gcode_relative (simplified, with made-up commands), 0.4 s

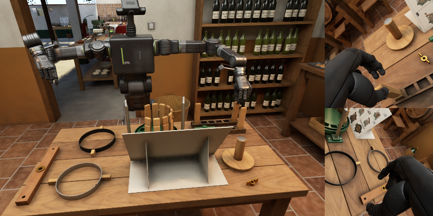R 409 -390 347, 1 0 -100, 76 64 0, 35, tips 14 12 124, 15 81 125, 7 44 74, -10 40 66, -22 39 60. L 462 584 207, 0 -1 -100, -100 -1 0, 24, tips 15 -27 124, 24 -66 125, 6 -67 125, -10 -40 66, -21 -39 60. Base. Camera 1398 84 664, -89 7 -45, 9 100 -2

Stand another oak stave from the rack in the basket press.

T1 G91 G1 X0.2 Y0.4 Z0.1 A0.0 B0.0 C0.0 S35.0
T2 G91 G1 X5.9 Y30.1 Z-12.1 A0.0 B0.0 C0.0 S24.3
